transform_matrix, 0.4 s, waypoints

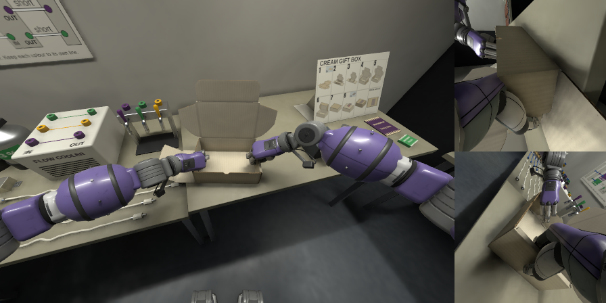R 509 -121 46, 29 3 -96, 1 100 4, 4, tips 15 41 124, 23 60 124, 6 60 123, -10 44 56. L 536 118 33, 81 5 -59, -6 100 1, 11, tips 15 -33 124, 24 -58 126, 6 -59 126, -10 -40 66. Base. Head 0 50. Camera 157 0 521, 65 0 -76, 0 -100 0
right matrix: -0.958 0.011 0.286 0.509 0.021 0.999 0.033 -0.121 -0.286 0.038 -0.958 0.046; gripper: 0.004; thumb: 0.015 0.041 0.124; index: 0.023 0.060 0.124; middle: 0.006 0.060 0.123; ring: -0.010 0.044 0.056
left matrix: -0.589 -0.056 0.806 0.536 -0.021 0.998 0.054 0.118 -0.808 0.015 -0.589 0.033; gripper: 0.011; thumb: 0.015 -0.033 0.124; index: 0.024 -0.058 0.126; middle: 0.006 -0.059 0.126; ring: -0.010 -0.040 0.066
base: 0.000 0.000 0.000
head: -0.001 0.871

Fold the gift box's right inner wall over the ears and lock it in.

right matrix: -0.962 0.014 0.272 0.508 0.024 0.999 0.032 -0.122 -0.272 0.037 -0.962 0.033; gripper: 0.000; thumb: 0.017 0.058 0.117; index: 0.022 0.057 0.123; middle: 0.006 0.055 0.121; ring: -0.010 0.043 0.057
left matrix: -0.567 -0.048 0.822 0.537 -0.017 0.999 0.047 0.120 -0.823 0.012 -0.568 0.028; gripper: 0.003; thumb: 0.016 -0.038 0.123; index: 0.023 -0.051 0.124; middle: 0.006 -0.052 0.124
head: 0.001 0.870
